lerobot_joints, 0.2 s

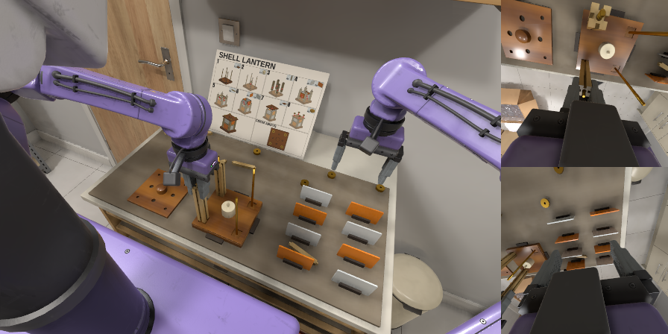R joints 141 37 48 92 -20 -103 70, 515 -217 217, 0 0 -100, 0 -100 0, 94. L joints 140 43 63 129 -29 -92 101, 346 114 159, 0 0 -100, -1 -100 0, 21. Torso joints 724. Base. Camera 39 -136 626, 65 26 -71, 40 -92 3
{"right_j1.pos": 141.4, "right_j2.pos": 37.5, "right_j3.pos": 48.0, "right_j4.pos": 92.4, "right_j5.pos": -19.7, "right_j6.pos": -102.6, "right_j7.pos": 69.9, "right_grip.pos": 100, "left_j1.pos": 139.7, "left_j2.pos": 42.7, "left_j3.pos": 63.0, "left_j4.pos": 129.1, "left_j5.pos": -29.0, "left_j6.pos": -92.1, "left_j7.pos": 100.6, "left_grip.pos": 22, "t1.pos": 723.8, "forward.pos": 0.0, "left.pos": 0.0, "turn_left.pos": 0.0}

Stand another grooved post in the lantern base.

{"right_j1.pos": 141.3, "right_j2.pos": 37.5, "right_j3.pos": 48.0, "right_j4.pos": 92.3, "right_j5.pos": -19.7, "right_j6.pos": -102.6, "right_j7.pos": 69.9, "right_grip.pos": 100, "left_j1.pos": 138.8, "left_j2.pos": 42.5, "left_j3.pos": 62.5, "left_j4.pos": 129.3, "left_j5.pos": -30.5, "left_j6.pos": -91.0, "left_j7.pos": 100.4, "left_grip.pos": 0, "t1.pos": 723.7, "forward.pos": 0.1, "left.pos": 0.0, "turn_left.pos": 0.0}
